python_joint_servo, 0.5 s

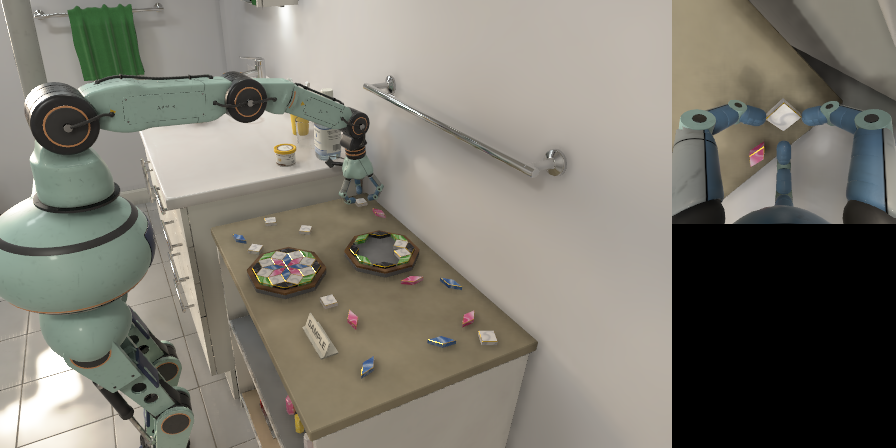R joints -8 83 30 -1 54 -2, 720 108 20, 14 2 -99, 97 19 14, 44, tips 0 -30 132, 26 15 133, -26 15 133. Torso joints 319. Base. Camera 70 -1093 732, 37 78 -51, 90 -43 -1
arm.servo_j([-0.145, 1.454, 0.525, -0.014, 0.945, -0.037])
arm.gripper.move(0.044)
arm.move_thumb(0.000, -0.030, 0.132)
arm.move_index(0.026, 0.015, 0.133)
arm.move_middle(-0.026, 0.015, 0.133)
torso.move(0.319)
base.move(0.000, 0.000, 0.000)

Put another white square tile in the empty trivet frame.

arm.servo_j([-0.143, 1.489, 0.474, -0.014, 0.960, -0.030])
arm.gripper.move(0.043)
arm.move_index(0.026, 0.014, 0.133)
